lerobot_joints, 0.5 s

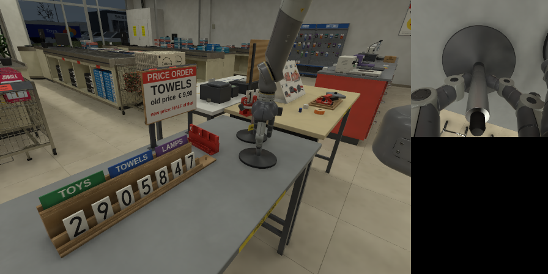R joints -12 53 -16 101 18 35 15, 603 -2 904, 0 0 -100, 71 -70 0, 16, tips 0 -22 175, 30 100 174, 0 17 177, -30 94 176. Torso joints 917. Base. Camera -7 539 1289, 82 -39 -43, -42 -91 2
{"j1.pos": -12.5, "j2.pos": 53.2, "j3.pos": -16.2, "j4.pos": 100.9, "j5.pos": 17.9, "j6.pos": 34.7, "j7.pos": 14.9, "grip.pos": 11, "thumb_x.pos": 0.0, "thumb_y.pos": -22.5, "thumb_z.pos": 175.1, "index_x.pos": 30.3, "index_y.pos": 100.0, "index_z.pos": 174.2, "middle_x.pos": 0.0, "middle_y.pos": 17.2, "middle_z.pos": 176.8, "ring_x.pos": -30.3, "ring_y.pos": 94.4, "ring_z.pos": 175.8, "t1.pos": 917.1, "forward.pos": 0.0, "left.pos": 0.0, "turn_left.pos": 0.0}

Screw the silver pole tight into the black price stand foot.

{"j1.pos": -23.0, "j2.pos": 56.4, "j3.pos": -29.8, "j4.pos": 101.7, "j5.pos": 36.2, "j6.pos": 40.4, "j7.pos": 57.9, "grip.pos": 1, "thumb_x.pos": 0.0, "thumb_y.pos": 1.2, "thumb_z.pos": 165.0, "index_x.pos": 30.3, "index_y.pos": 94.4, "index_z.pos": 176.2, "middle_x.pos": 0.0, "middle_y.pos": -16.7, "middle_z.pos": 159.6, "ring_x.pos": -30.3, "ring_y.pos": 94.0, "ring_z.pos": 176.0, "t1.pos": 917.3, "forward.pos": 0.0, "left.pos": 0.0, "turn_left.pos": 0.0}
